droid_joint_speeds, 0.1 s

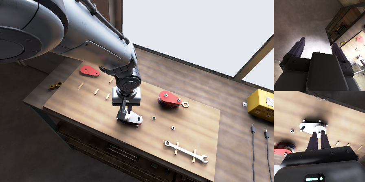R joints 7 126 -60 110 -32 19 98, 203 -650 88, 1 0 -100, 0 100 0, 15. L joints 129 -3 -115 66 -84 46 153, 527 -7 349, 0 0 -100, 0 -100 0, 94. Torso joints 547. Camera -86 -631 632, 57 -10 -82, -5 -99 9

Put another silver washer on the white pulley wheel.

[0.01, -0.02, -0.01, 0.03, 0.01, -0.04, 0.01, 0.88, 0.00, 0.00, 0.00, 0.00, 0.00, 0.00, 0.00, 0.00, 0.000]
